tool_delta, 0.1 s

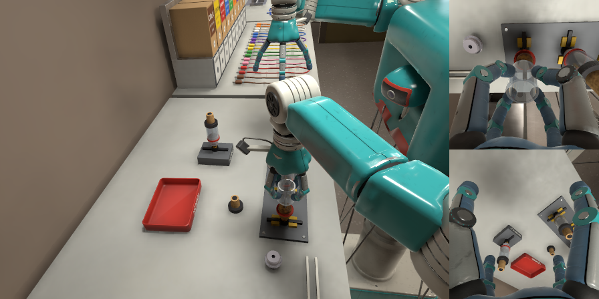R 129 308 726, 0 100 0, -16 0 -99, 126, tips 0 -73 123, 72 0 123, 0 72 123, -72 0 123. L 87 436 393, 0 100 0, -54 0 84, 31, tips 0 21 123, 24 0 123, 0 -23 123, -21 0 123. Base. Camera 564, -6 63 78, 99 10 0

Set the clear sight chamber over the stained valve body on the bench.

R500500500500500500500 L501500471500500500485t500483492i476500488m502525487r522500488 B500500500
